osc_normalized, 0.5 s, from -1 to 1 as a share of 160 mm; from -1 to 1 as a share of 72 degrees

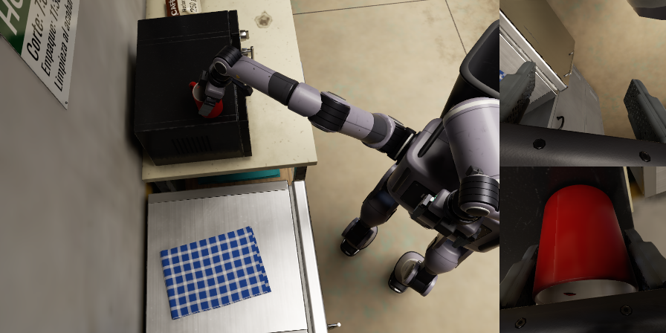R 306 -727 1205, 21 -35 -91, 85 53 -1, 83. L 279 -16 1312, 0 0 -100, 0 100 0, 94. Camera 716 -136 2242, -28 -30 -91, -64 76 -6

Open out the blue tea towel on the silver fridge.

[-0.010, 0.014, 0.115, 0.000, 0.000, 0.000, -1.00, 0.000, 0.000, 0.000, 0.000, 0.000, 0.000, -1.00]
